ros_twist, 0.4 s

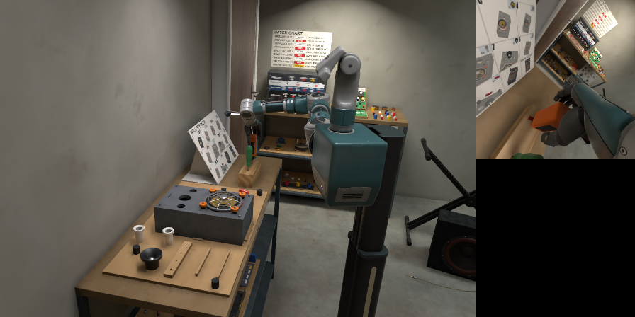R 236 -724 196, -10 -1 -99, -27 -96 4, 70, tips 15 4 125, 21 90 125, 3 90 126, -13 90 121, -28 91 108. Base. Camera 469 1100 836, -9 -92 -37, -100 8 2

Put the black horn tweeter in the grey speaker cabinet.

twist: {linear: {x: -0.004, y: -0.001, z: 0.120}, angular: {x: 0.00, y: 0.00, z: 0.00}}
gripper: {position: 0.070}
thumb: {thumb_x: 0.000, thumb_y: 0.000, thumb_z: 0.000}
index: {index_x: 0.000, index_y: 0.000, index_z: 0.000}
middle: {middle_x: 0.000, middle_y: 0.000, middle_z: 0.000}
ring: {ring_x: 0.000, ring_y: 0.000, ring_z: 0.000}
little: {little_x: 0.000, little_y: 0.000, little_z: 0.000}
cmd_vel: {linear: {x: 0.000, y: 0.000}, angular: {z: 0.000}}
